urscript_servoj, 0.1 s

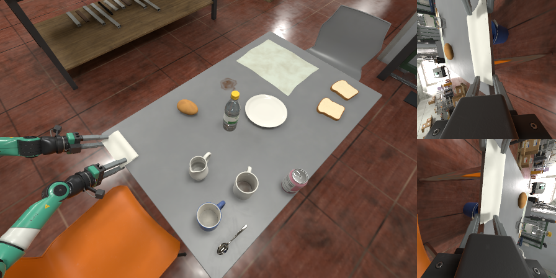R joints -35 -18 94 -43 -31 -30, 327 -75 736, 81 14 -57, 57 0 82, 30. L joints -35 -18 94 -43 -31 -31, 327 74 737, 81 -14 -57, -58 1 -82, 30. Torso joints 267. Base. Camera 345 -555 1516, 36 37 -86, 74 -68 2
servoj([-0.6103, -0.3125, 1.6404, -0.7547, -0.5394, -0.5313]) # right
rq_move(158) # right
servoj([-0.6170, -0.3129, 1.6472, -0.7469, -0.5486, -0.5421]) # left
rq_move(161) # left
set_torso([0.267])
set_base([0.000, 0.000, 0.0000])

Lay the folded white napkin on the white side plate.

servoj([-0.6088, -0.3236, 1.7070, -0.6955, -0.5802, -0.6022]) # right
servoj([-0.6134, -0.3250, 1.7169, -0.6853, -0.5903, -0.6159]) # left
set_base([0.000, 0.000, -0.0001])
